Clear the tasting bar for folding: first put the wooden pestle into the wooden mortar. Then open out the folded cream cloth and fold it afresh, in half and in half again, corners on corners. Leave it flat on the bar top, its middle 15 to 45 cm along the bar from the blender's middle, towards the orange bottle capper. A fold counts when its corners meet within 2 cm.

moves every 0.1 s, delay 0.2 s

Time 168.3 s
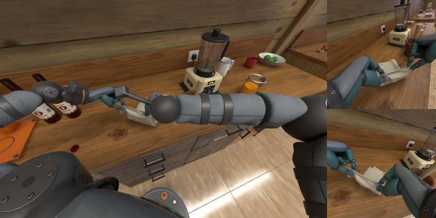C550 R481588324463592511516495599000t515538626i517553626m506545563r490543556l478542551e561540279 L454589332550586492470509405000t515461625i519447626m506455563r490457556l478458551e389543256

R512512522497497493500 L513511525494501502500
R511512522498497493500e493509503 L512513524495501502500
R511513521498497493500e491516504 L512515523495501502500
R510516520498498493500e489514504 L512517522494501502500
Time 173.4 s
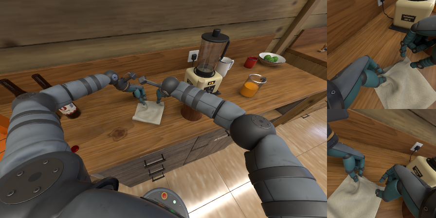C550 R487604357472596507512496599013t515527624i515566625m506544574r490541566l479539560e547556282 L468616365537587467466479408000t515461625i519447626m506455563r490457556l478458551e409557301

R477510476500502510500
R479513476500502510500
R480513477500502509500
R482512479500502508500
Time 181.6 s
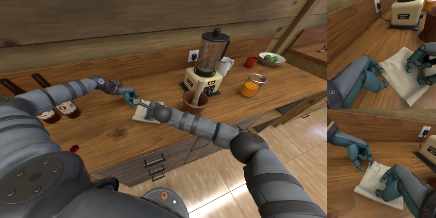C550 R475617344452587510517498598013t515527624i515566625m506544574r490541566l479539560e552570278 L456617361533591476457491410013t515473624i515434625m507456574r490460566l479461560e402554293

L502502500
L504501502
L505500502i500499501
L505500503
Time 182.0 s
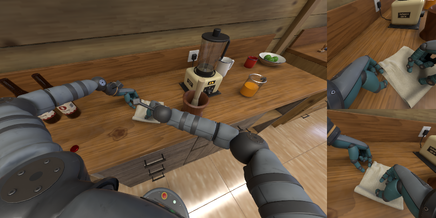C550 R475617344452587510517498598013t515527624i515566625m506544574r490541566l479539560e552570278 L457619362534591476457492410012t515473624i515436625m507456574r490460566l479461560e402555295

L505500503i499497501
L504500502i499496501
L503500501i499495501
Li499494501
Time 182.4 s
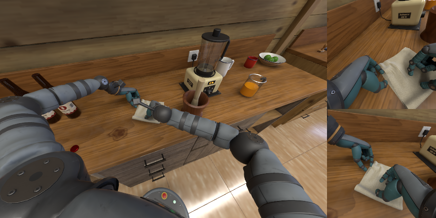C550 R475617344451587510517498598013t515527624i515566625m506544574r490541566l479539560e552570278 L458619364534591476457492410011t515473624i515437625m507456574r490460566l479461560e404555296

Li499493501
hold
Li499493501
L500498499
L499493499
L499490500501502500500
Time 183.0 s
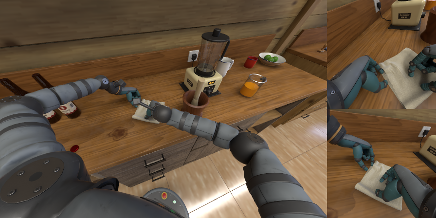C550 R475617344451587510517498598013t515527624i515566625m506544574r490541566l479539560e552570279 L459619364534591476457492410013t515473624i515434625m507456574r490460566l479461560e404555297

L502490500503507500500i500502500
L504492501505512501500i500504499
L505494501506515501500
L506494502507515500500
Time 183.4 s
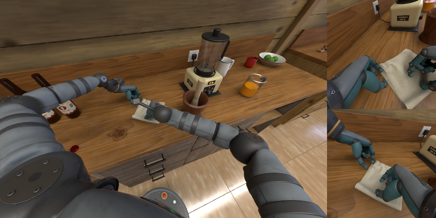C550 R475617344451587510517498598013t515527624i515566625m506544574r490541566l479539560e552570278 L459615365530592476449495414014t515473624i515431626m507456574r490460566l479461560e404555297

L506495502507515500500i500501500
L506496502506515501500
L506497502506516501500
L507497502506516500500
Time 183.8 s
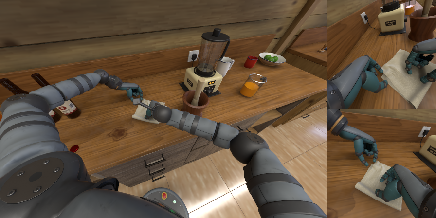C550 R475617344452587510517498598013t515527624i515566625m506544574r490541566l479539560e552570278 L461613366525594479432502426014t515473624i515433625m507456574r490460566l479461560e408557300

L506499502505515501500e515502514
L506500502505515501500
L507501501505516501500
L506504500505514501500
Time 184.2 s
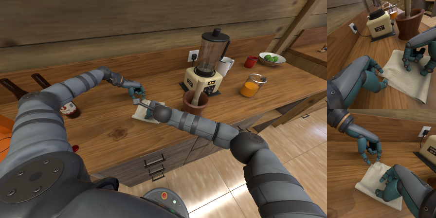C550 R475618344452587510517498598013t515527624i515566625m506544574r490541566l479539560e551570278 L463613368519596481417506445013t515473624i515433625m507456574r490460566l479461560e413558305

L506507500504510500500
L504506499502505500500
L502503499
hold
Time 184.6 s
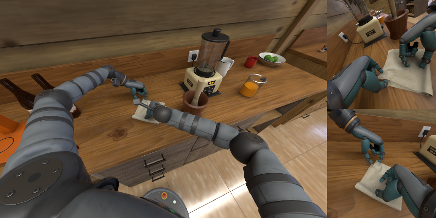C550 R475618343452587510517498598013t515527624i515566625m506544574r490541566l479539560e551570278 L465616369516597484408508462013t515473624i515433625m507456574r490460566l479461560e417560308

L501499498
hold
L501500498500502501500
L501503498500505501500
L501505498500505501500
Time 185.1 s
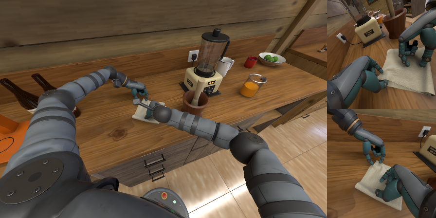C550 R475618343451587510517498598013t515527624i515566625m506544574r490541566l479539560e551570278 L465616369515597484408508462013t515473624i515433625m507456574r490460566l479461560e418560309

L501505497500503500500
L501504497
hold
Li500501500
